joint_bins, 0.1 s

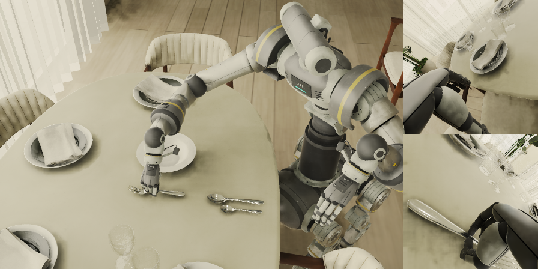R joints 76 38 -59 77 71 -51 -18, 734 -169 763, -1 0 -100, 71 71 0, 0, tips 14 28 90, 16 45 92, 5 38 54, -8 35 48, -18 35 43. L joints 23 64 31 137 68 -97 30, 500 358 1013, 0 0 -100, -100 0 0, 81, tips 13 10 103, 18 -89 104, 3 -90 105, -11 -90 102, -24 -88 86. Torso joints 163. Camera 1192 727 1885, -45 -61 -65, -80 60 -1

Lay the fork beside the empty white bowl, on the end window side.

128 128 128 128 128 129 128 0 128 128 128 128 128 128 128 128 128 128 128 128 128 128 128 128 128 128 128 128 128 128 255 128 128 128 128 128 128 128 128 128 128 128 128 128 128 128 128
